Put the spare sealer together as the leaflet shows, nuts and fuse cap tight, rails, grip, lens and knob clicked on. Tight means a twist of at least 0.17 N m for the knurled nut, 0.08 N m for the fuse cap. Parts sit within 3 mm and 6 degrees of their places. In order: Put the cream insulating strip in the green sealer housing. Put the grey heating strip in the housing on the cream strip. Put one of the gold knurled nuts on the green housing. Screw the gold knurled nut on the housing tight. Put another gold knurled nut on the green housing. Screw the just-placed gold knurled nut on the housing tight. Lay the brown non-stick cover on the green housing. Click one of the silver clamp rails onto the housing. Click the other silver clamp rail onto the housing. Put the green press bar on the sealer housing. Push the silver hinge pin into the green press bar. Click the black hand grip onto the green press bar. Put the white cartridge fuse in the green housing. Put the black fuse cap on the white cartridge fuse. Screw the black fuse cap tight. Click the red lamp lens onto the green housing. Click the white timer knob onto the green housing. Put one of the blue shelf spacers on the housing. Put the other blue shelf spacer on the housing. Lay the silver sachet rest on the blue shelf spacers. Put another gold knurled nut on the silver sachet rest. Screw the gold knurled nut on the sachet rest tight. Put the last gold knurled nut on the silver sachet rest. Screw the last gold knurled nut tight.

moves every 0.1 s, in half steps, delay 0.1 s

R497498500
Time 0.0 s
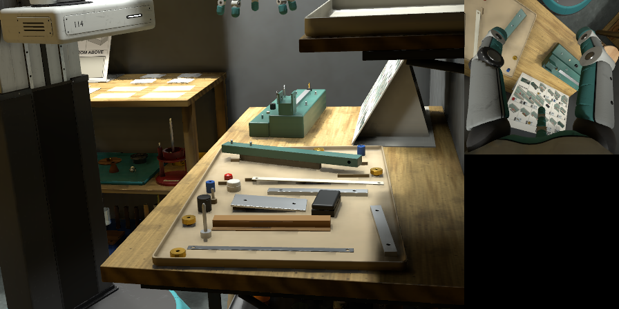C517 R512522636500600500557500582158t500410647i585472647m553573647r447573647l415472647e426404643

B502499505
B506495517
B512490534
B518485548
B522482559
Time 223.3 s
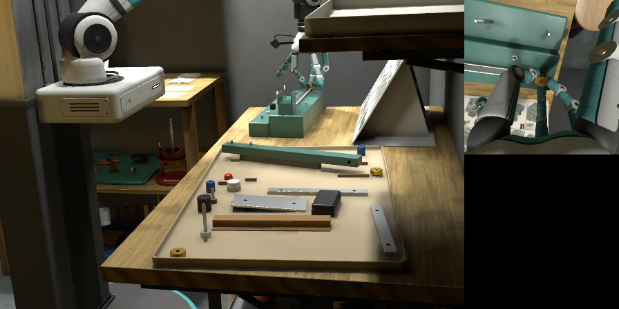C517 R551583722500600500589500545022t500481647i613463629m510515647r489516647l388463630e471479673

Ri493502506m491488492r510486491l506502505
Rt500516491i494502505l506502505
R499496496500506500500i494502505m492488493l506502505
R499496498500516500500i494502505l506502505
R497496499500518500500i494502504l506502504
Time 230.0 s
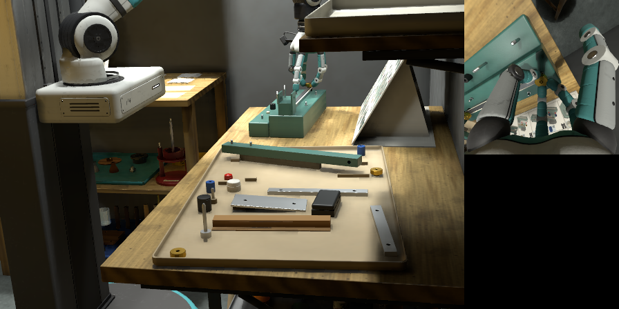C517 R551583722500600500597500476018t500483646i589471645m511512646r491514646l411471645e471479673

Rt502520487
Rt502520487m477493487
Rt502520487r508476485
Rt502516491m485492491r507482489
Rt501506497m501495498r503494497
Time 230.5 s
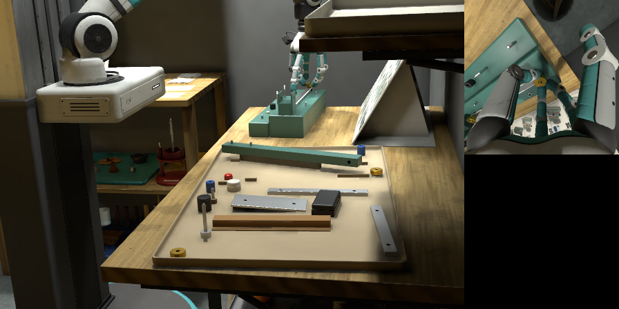C517 R551583723500600500595500470018t500483646i589471645m503515645r490514646l411471645e472479673

R496496495t500501500m510496502r500501500
Rt500500499m509497502
Rm507498501r499501500
Rt500500499r499501500
Rt500499499m504501499r498503500
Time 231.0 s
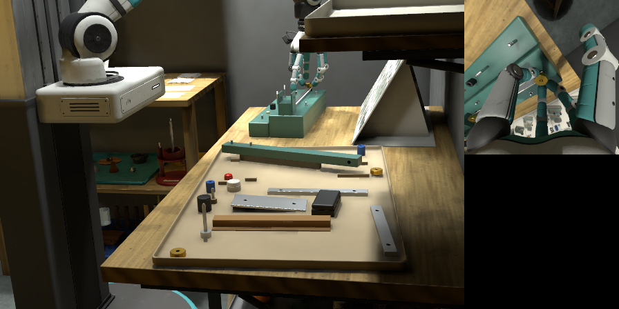C517 R551583722500600500595500469022t500480647i589471645m510515646r490516647l411471645e471479673

Rt500497499m504502499r497504500
Rt500497499m504502499
Rt500498500i503499499m502502500l497499499
Ri512496494m501502501r499501500l488496493
Rt500500501i513496492m500502501r499500500l487496492
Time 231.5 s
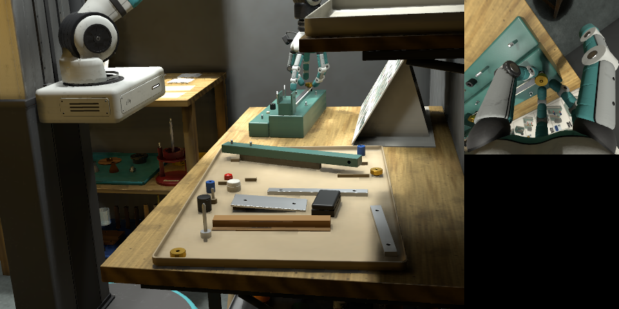C517 R551583722500600500595500469030t500477646i591471644m514517645r487519646l410471644e471479673

Ri513496492l487496492
Ri512496491l489496492
Rt500499500i510497492l491497494
Ri508497494l492497494
Rl494498495
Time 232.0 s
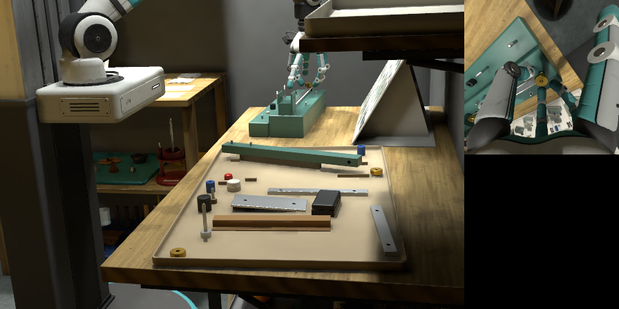C517 R551583722500600500595500469031t500477646i608465633m514518646r486519646l393465634e471479673

R497498499
R497500499
hold
Ri501500499
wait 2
R497480497
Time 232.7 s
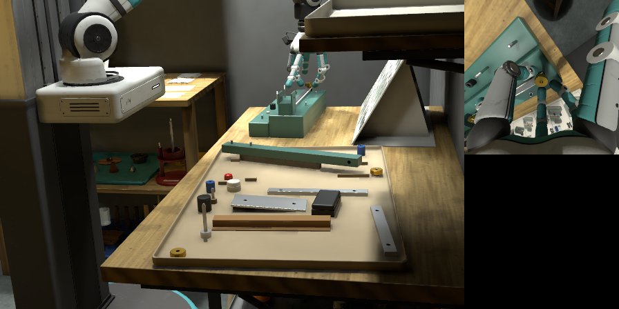C517 R551583722500600500595500469031t500476646i611464631m514519646r486519646l388463630e472480673

R497464497i502499498
R499460498
R499466498
R497478499i501500499
hold
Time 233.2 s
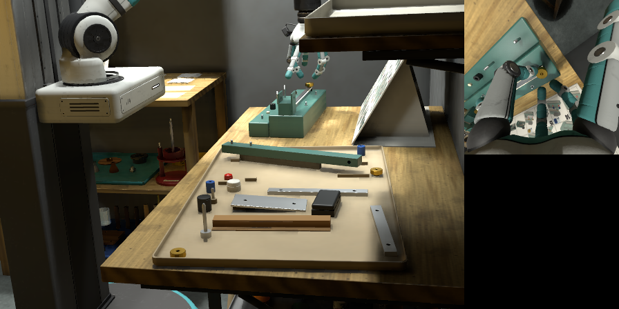C517 R551576722500600500595500469031t500476646i612463629m514519646r486519646l388463630e470477672

hold
hold
R497468493t500496500i502499498m503504500r497503500
R495440481500504500500t500495500m503505500r497504500
R488438442502512499500r497504500
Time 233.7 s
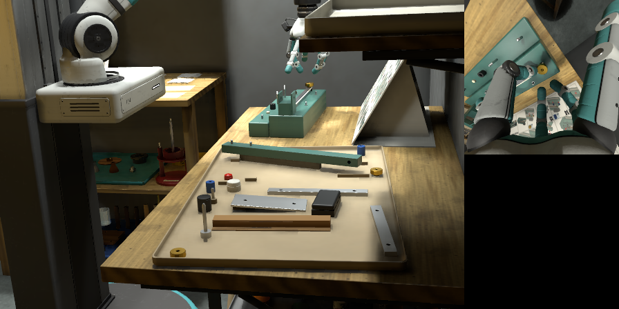C517 R551569720500600500595500468037t500473646i612463630m516521646r485521646l388463630e468474670

R481458402500518500500i501500499
R478480378500522500500
R475498370500524500500
R474506366500524500500
R474506366498524501500
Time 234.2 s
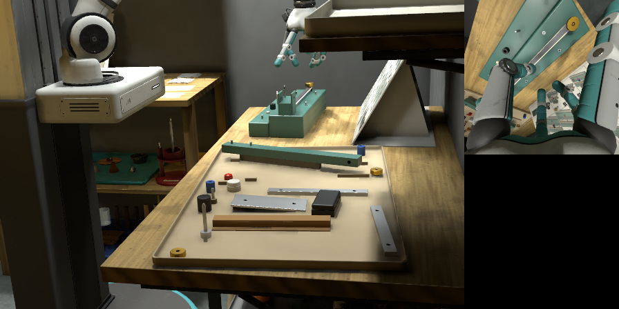C517 R546565692500600501587500451042t500471646i611464631m517523646r483523646l388463630e460462657

R476506366498526501500i502499498
R476506366498526501500
R473506365498524501500
R474506366498524501500i501500499
R474506366500526500500
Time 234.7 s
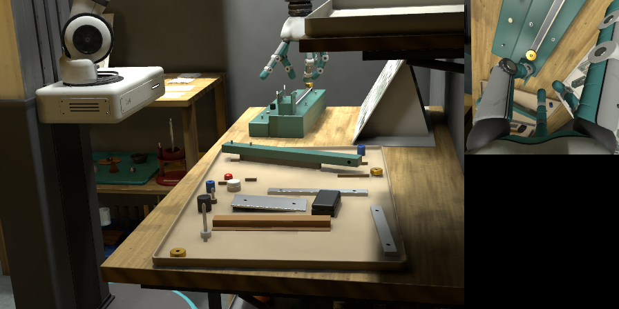C517 R539567656500600500574500432042t500471646i613463629m517523646r483523646l388463630e452454643

R476506366500524500500
R476506366498524501500
R476506366498526501500
R476506366497524499500i502499498
R474506366498524501500
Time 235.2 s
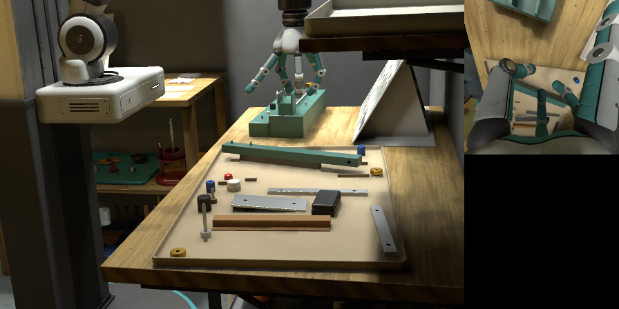C517 R532569619500600501555501417042t500471646i611464631m517523646r483523646l388463630e447451631

R476506366498524501500
R478506365498524501500i501500499
R476506366498526501500
R476508366498526501500
R476506366497524499500
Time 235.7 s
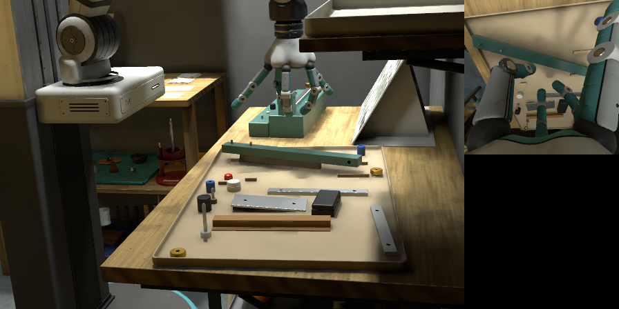C517 R524572579500600501532501405042t500471646i612464630m517523646r483523646l388463630e448454617

R476506366497524499500
R476506366498524501500i502499498
R478508365498524501500
R478508365498526501500
R476506366498526501500i501500499
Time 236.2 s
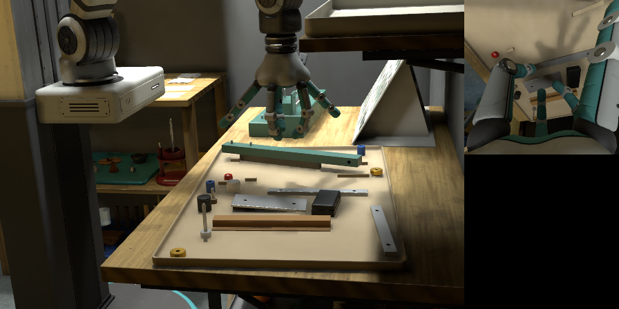C517 R518574542500600501508501400042t500471646i613463629m517523646r483523646l388463630e451461600

R475506368497524499500
R475510370497524499500
R479524379498522501500
R482540398498520501500
R488552436497512499500
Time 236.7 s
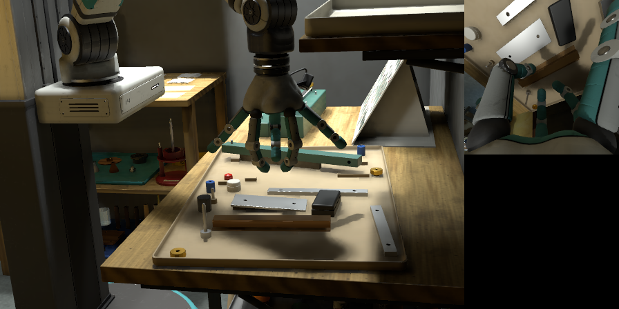C517 R511580508500600501487501401042t500471646i613464629m517523646r483523646l388463630e453476581

R494552472497504499500
R498532494
R501510502
hold
hold
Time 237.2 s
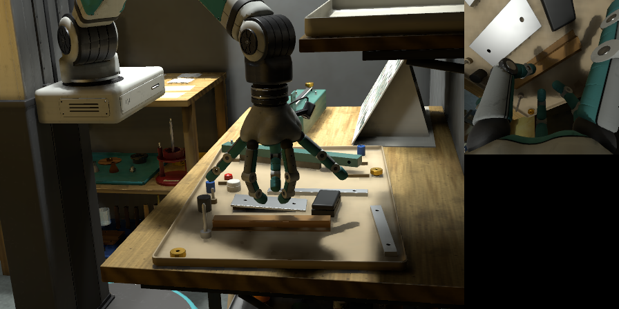C517 R510588504500600500485500401042t500471646i613464629m517523646r483523646l388463630e455481578

hold
hold
hold
R500498504
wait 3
R501520502500502500500
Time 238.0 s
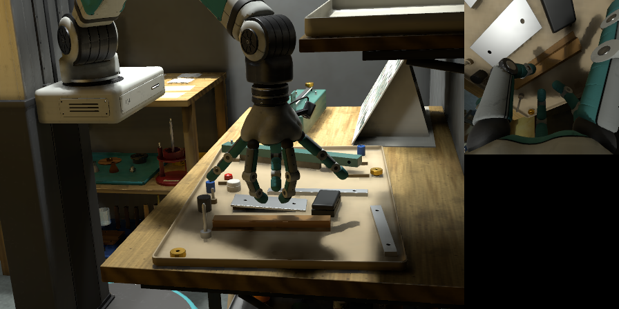C517 R511588505500600500485500401042t500471646i613464629m517523646r483523647l388463630e455481578

R501540502
R501544502
R501534502
R501528502
R498522501
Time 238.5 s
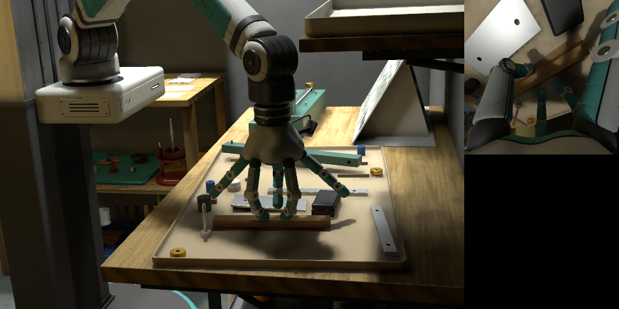C517 R511597505500600500484500401042t500471646i613464629m517523646r483523647l388463630e457486576

R498512501
R499502503
R499498503
hold
Rt500501500m500499500r501499500
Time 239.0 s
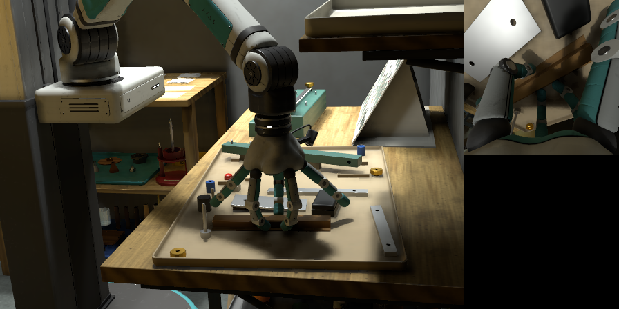C517 R511600505500600500484500401042t500471646i613464629m517523646r483523646l388463630e457486575

Rt500505500m498497500r503496500
hold
Rt500505500m498497500r503496500
Rt500505500m498497500r503496500
Rt500504500m498497500r503496500
Rt500505500m498497500r503496500
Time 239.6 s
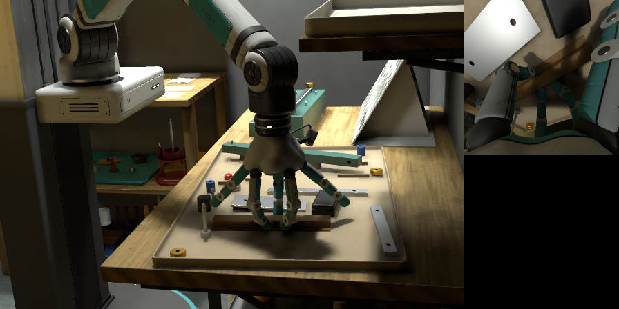C517 R511600505500600500484500401029t500479646i613464629m514519646r487518647l388463630e457486575

Rt500505500m497497500r503496500
Rt500499500m497497500r500499500
Rt500499499m497497500r500500499
Rt500502499m501500500r501498499
Rt500512495i497501502m497495497r505492496l501500501
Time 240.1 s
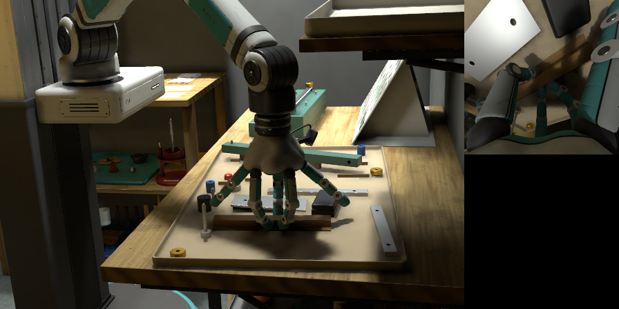C517 R511600505500600500484500401025t500478647i613464629m511516647r488517647l388463630e457486575

Rt500520490i494501505m493489493r510486492l503501503
Rt500525485i494502505m489483488r513481487l507502506
Rt500523486i494502505l508503506
R498496501i494502505r510481488l507503506
R498488501i494502505l506502505
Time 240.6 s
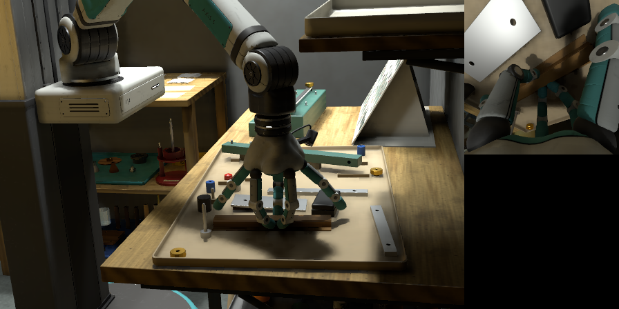C517 R511600505500600500484500401020t500482646i606466635m510516645r491516646l395466636e457486575

R498480501i494502504m491484490l506502504
R499470503i494502504m492484490l504501503
R499464503i493502504r509481488
R499462503i493502504l503501502
R498464501i493502504l501500500
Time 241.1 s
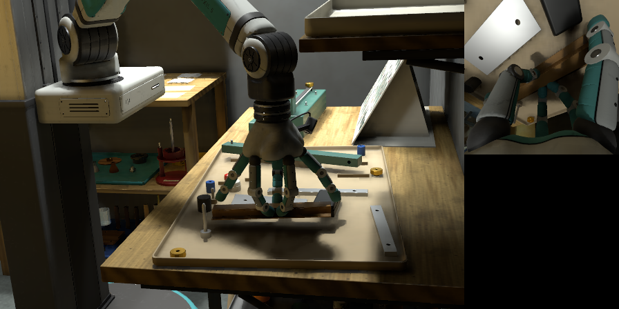C517 R511594505500600500484500401020t500482646i597468641m510516645r491516646l400467640e456484576

R498478501i493502503
Rr508481488l501500500
Ri497501502r508480488l504501502
Rm493483490l505502503
R500494504l505502503
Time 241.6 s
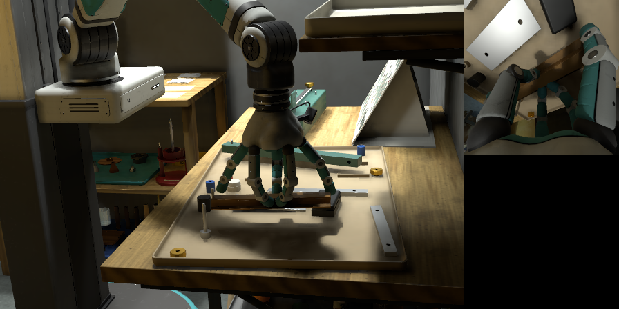C517 R511590505500600500484500401020t500482646i590471645m510516645r490515646l405469642e455482577

R502474521500496500500
R506454543500490500500
R512456581500484500500
R517468616500476500500
R519476632500472500500
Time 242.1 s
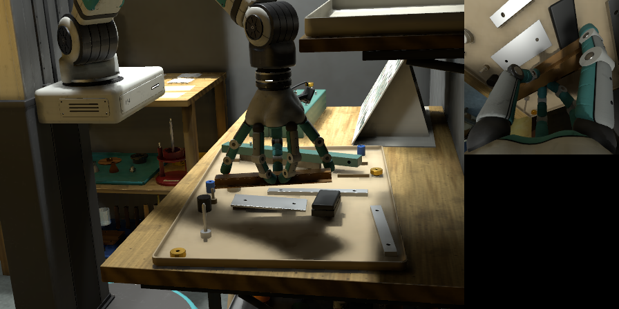C517 R513583518500600500493500400020t500482646i589471645m510515645r490515646l408470644e454474584

R519480636500472500500
R519482636503472501500i500500499m494483490r507480488l502500500
R520482634503472501500
R520484634503472501500
R521482636502470499500l501501501
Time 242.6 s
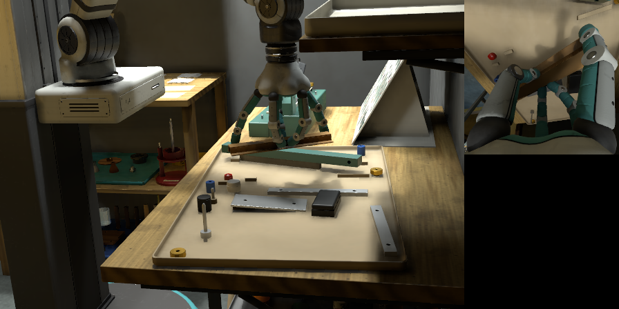C517 R520577558500600500523500403020t500482646i589471645m510515645r490515646l410470644e451458607

R520482634502470499500
R518482635503472501500
R520482634503472501500
R520482634502472499500m495483490r506479488l501500500
R520482634502472499500
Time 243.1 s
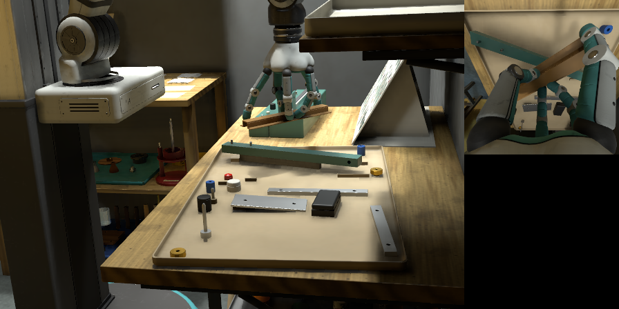C517 R526573595500600500549500413020t500482646i589471645m510515645r490515646l411471645e447452623

R520482634503472501500
R520482634503472501500
R522482633502472499500
R522482633502470499500
R520482634503470501500
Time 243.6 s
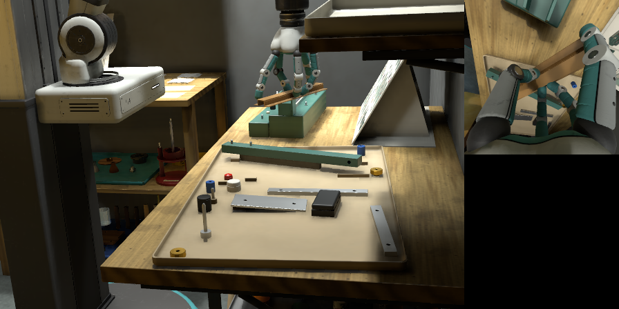C517 R532568632500600499571500429020t500482646i589471645m510515645r490515646l411471645e446451634

R520482634503472501500t500523485i500500501m496483491r506479488
R522482633502472499500
R522482633502472499500
R520482634503472501500
R520482634503472501500
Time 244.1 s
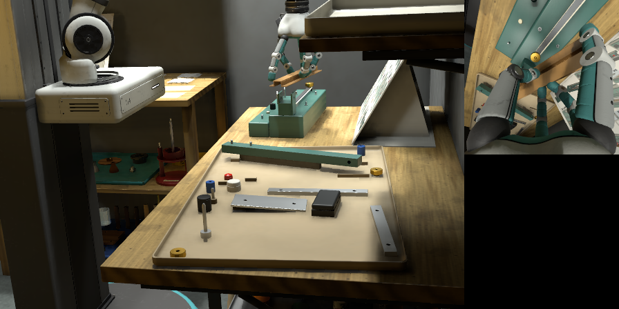C517 R539564669499600499587501451020t500482646i590471645m510515645r490515646l411471645e452454646

R520488629502472499500m497483491r505480489
R517512611502476499500
R512542586502482499500
R505568547502490499500
R501576514504496499500
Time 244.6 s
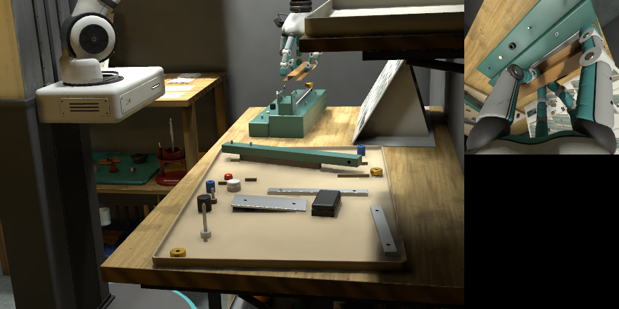C517 R543571696499600499595501468020t500481646i589471645m510515645r490515646l411471645e461463658

R497562499
R499538496502500499500
R499516496
hold
Rt500524485i500500499m498483492r504479489
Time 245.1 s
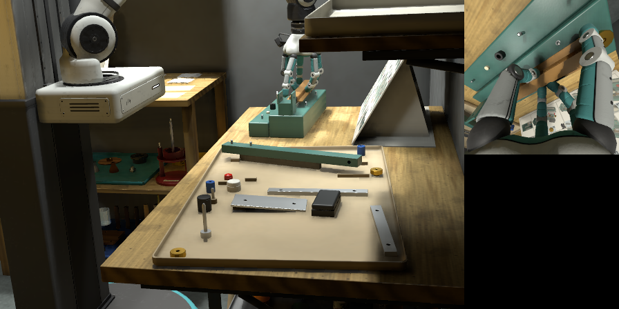C517 R543581696499600501595501469020t500481646i589471645m510515645r490515646l411471645e464466659

hold
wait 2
R497498497
hold
R497498497
hold
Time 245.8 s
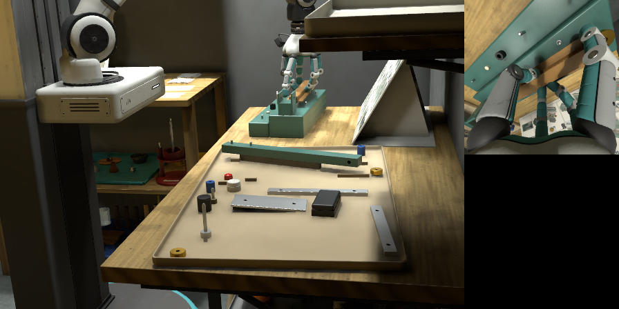C517 R543582695499600501595501469020t500481647i589471645m510515645r490515646l411471645e464466659

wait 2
R497500499501500502500
R497506497501500504500t500524484i500500501m499483492r503479489
R497510497501500504500
R497512499
R497512499
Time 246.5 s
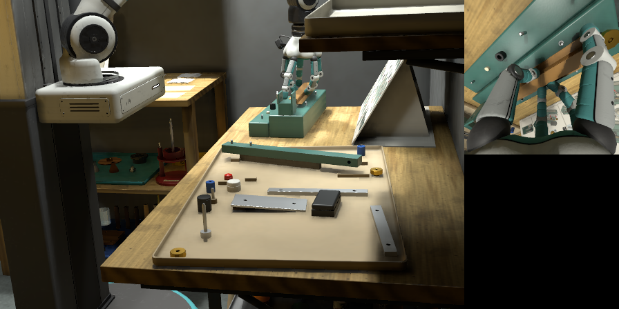C517 R543584695496600501595504469020t500481646i590471645m510515645r490515646l411471645e466467659

R497512499
R497506499
hold
hold
Rt500513493m498492496r503490495
Rt500499500m500499500r500499500
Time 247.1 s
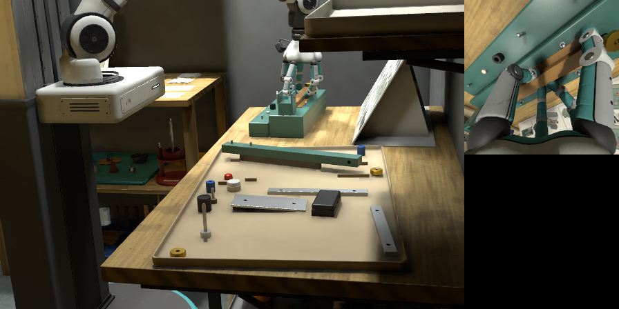C517 R543586695497600501595504469020t500481646i589471645m511515645r490515646l411471645e466468660

Rm501500500r499500500
Rm501501500r499501500
Rt500500499r499501500
Rm501501500r499501500
Rt500496500i502500499m504504500r496504500l498499499
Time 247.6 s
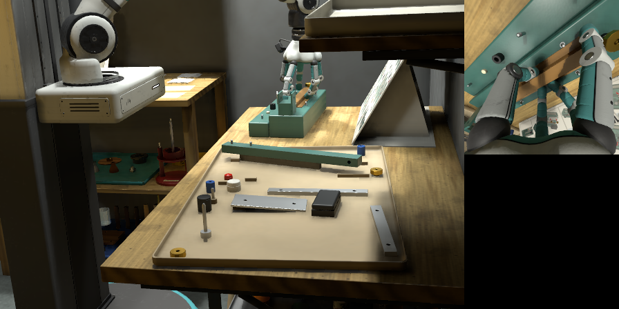C517 R543586695497600501595504469025t500478647i589471645m511517646r489517646l411471645e466468660

Rt500493500i512496493m506507501r494506500l488496494
Rt500494500i516495489m505505501l487496492
Rt500497500i516495489m502503501l487496492
Ri512496491r499501500l488496491
Rt500501500i509497493l490497492
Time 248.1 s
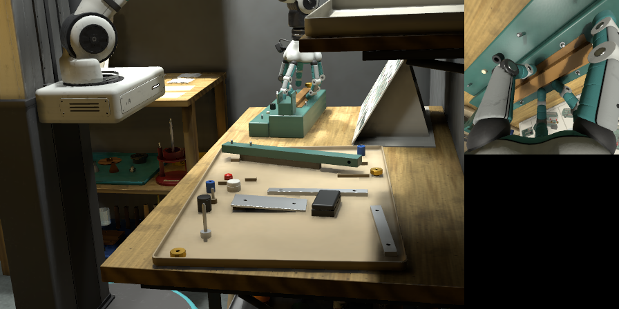C517 R543586695497600501595504469039t500472647i605466636m516522646r484522646l398467638e466468660

Ri506498495l492497493
Rl495498495
hold
hold
R497482499l499500500
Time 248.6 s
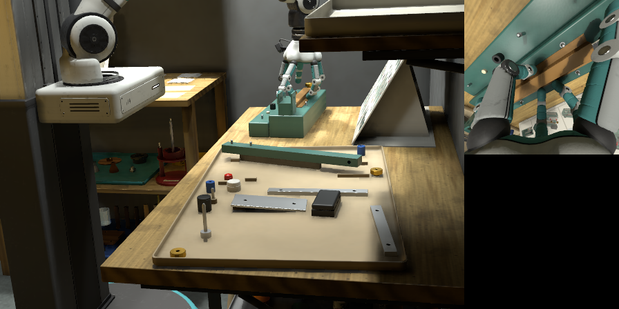C517 R543586695497600501595504469038t500473647i612464630m516522647r484522646l388463629e466468660

R497466499l500500501
R497460499l499500500
R497464499
R499478498
hold
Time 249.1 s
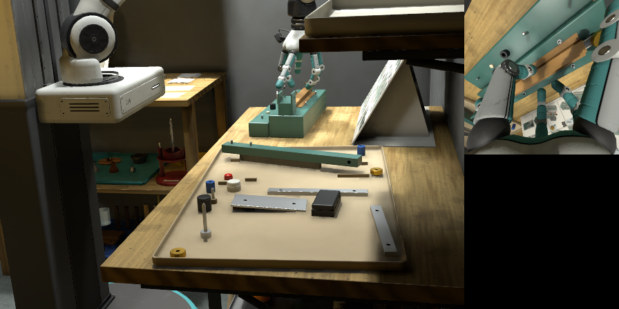C517 R543578695497600501595504469039t500473647i612464630m516522647r484522646l387463629e463465658

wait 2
Rt500499500
Rt500491503m505507503r495507503
Rt500474505m517523506r483523506
Rt500454504m527537504r471539504
Rt500451499m528538499r471541499
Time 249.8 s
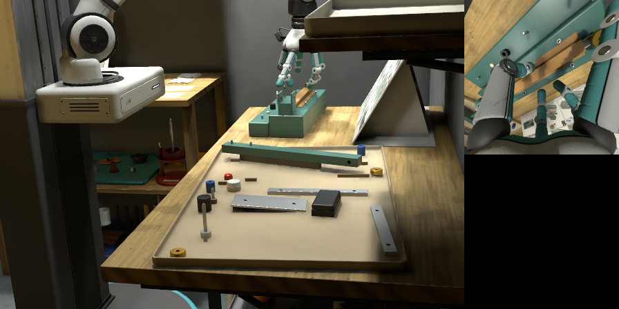C517 R543578695497600501595504469069t500457651i612464630m525534651r475534651l387463629e464465658

Rt500462495m523532494r477531494
Rt500479494r488517494
hold
hold
hold
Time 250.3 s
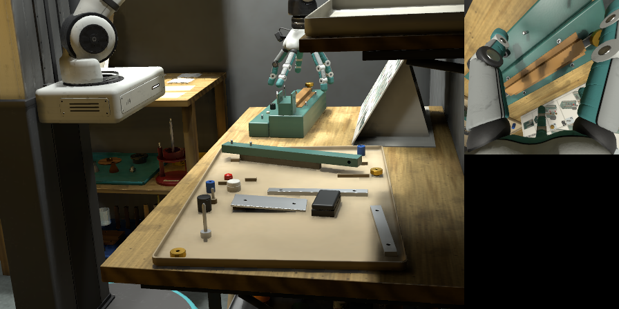C517 R543578695497600501595504469158t500411646i612464630m552572647r448572647l387463629e464465658

hold
R494480485500494500500t500506501m499499500r501498500
R493464464499488498500t500510501m497496500r503495500
R487470434499480498500t500513500m495493500r505493500
R482486410497472499500t500510500m494492500r506492500
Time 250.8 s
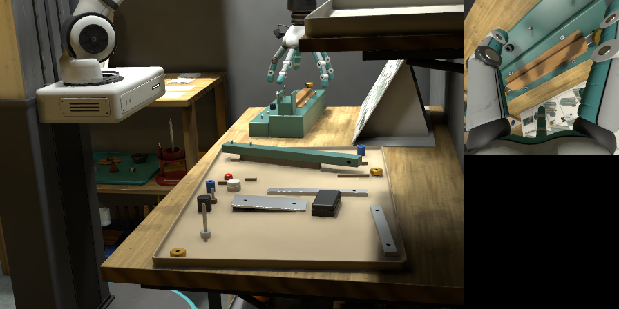C517 R542574692497600501596503473157t500415647i612464630m551571647r449570647l387463629e461462656

R481496396497468499500t500507500m494491500r506492500
R481500390497464499500t500505500m494491500r507491500
R479502386497464499500t500504500m494491500r507491500
R479504386497464499500t500504500m494491500r507491500
R479504386495464498500t500506500m494491500r507491500
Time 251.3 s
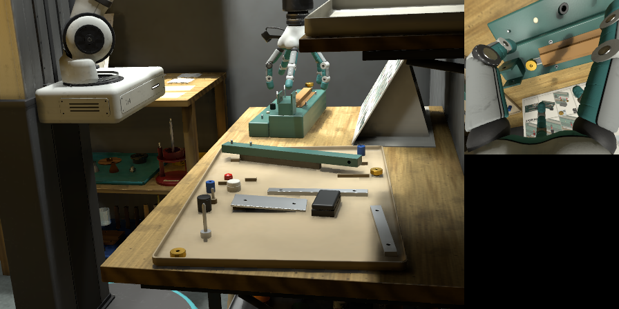C517 R537574661499600499600501507125t500428647i612464630m541557647r459556647l387463629e453455643

R478504388495464498500t500507500m493491500r507491500
R478504388496464500500t500508500m493491500r507490500
R479504386496464500500t500508500m493491500r507490500
R481502385496464500500t500508500m493491500r507490500
R479504386496464500500t500508500m493491500r507490498
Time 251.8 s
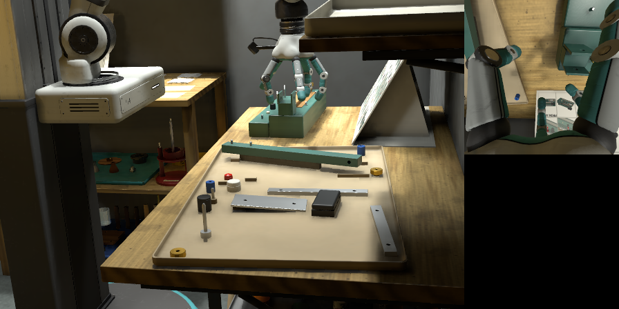C517 R532575633501600496593501537099t500438647i612464630m533545647r468544647l387463629e449452635

R480504388496464500500t500508500m493490496r507490494
R480504388494464500500t500509500m493490491r507490490
R480504388494464500500t500510500m493490488r506491488
R479504386494464500500t500511497m494491489r506492491
R479504386494464500500t500511493m494492493r506492495
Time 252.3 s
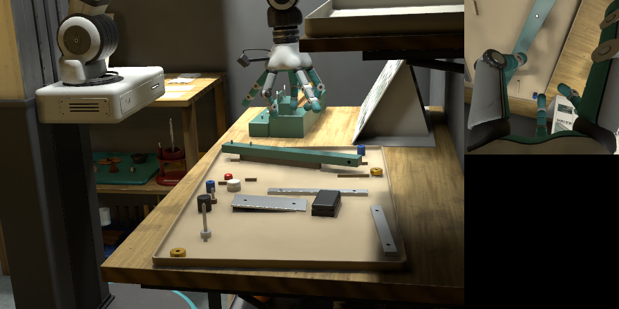C517 R526577602503600493574503567065t500451647i612464630m522530639r479528637l387463629e447452626

R480504388494464500500t500511489m494492497r502497498
R480504388494464502500t500511488m498498499r502497499
R480506388494464502500t500511492m498497500r502497500
R484508388494466500500t500510496m499498500
R488510393494466500500t500506500m500499500r501500500
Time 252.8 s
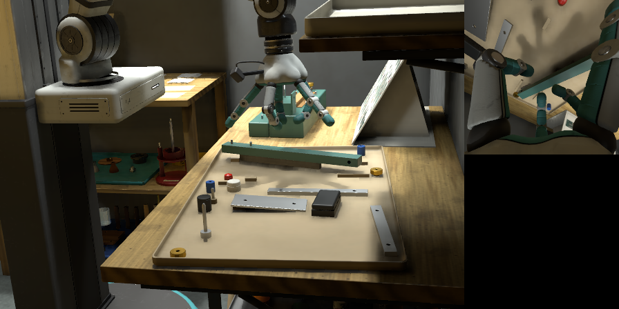C517 R521578571504599490547506588041t500468634i612464630m516522633r484522632l387463629e447454616

R500514401494470502500t500498501i499500501m497496498r502497498l501500501
R513522413494476502500t500494500i501500499m499499500r501499500l501500500
R531534436496484500500t500498499
R545540461497490499500t500504499
R546536480t500504498i499500500m500500499r500500499
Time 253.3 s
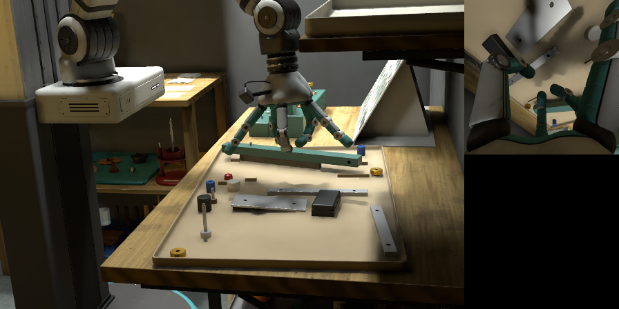C517 R524585545506599488523510597035t500470633i613464629m514519632r486519632l390464632e456464601

R539528489t500510495i495501504m495494496r505494496l499500499
R522514496t500502500i500499500m500501500r499500500l496499496
R506504500t500502499i500500501m499498499r501498499l496499496
Rt500498503i503499498m503503502r497503502l498499498
hold
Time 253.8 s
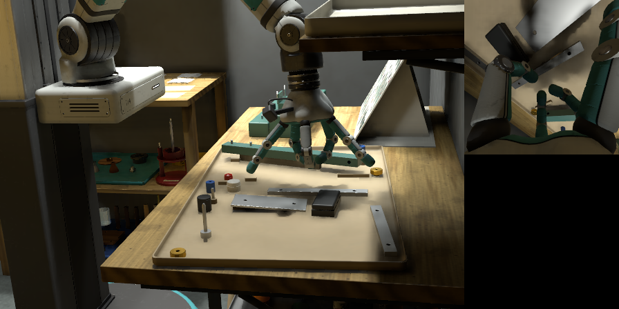C517 R531591543506599488522511597028t500477631i612463630m512517631r487517631l392465634e461469599

hold
hold
hold
R499498503
hold
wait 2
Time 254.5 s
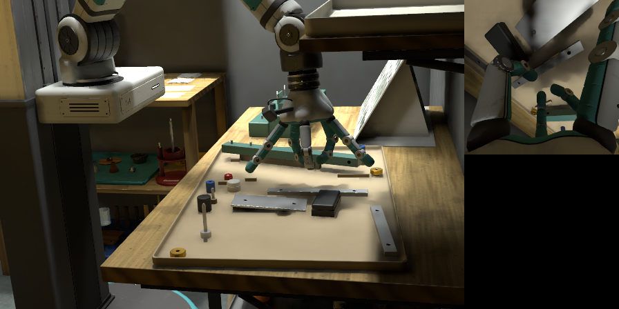C517 R531591543506599488522511597032t500476633i613463629m514519632r486519632l393465634e461468599

R499520498501500508500
R499542496504500516500
R499546496504500516500
R497536497502500512500
R497528497502500510500
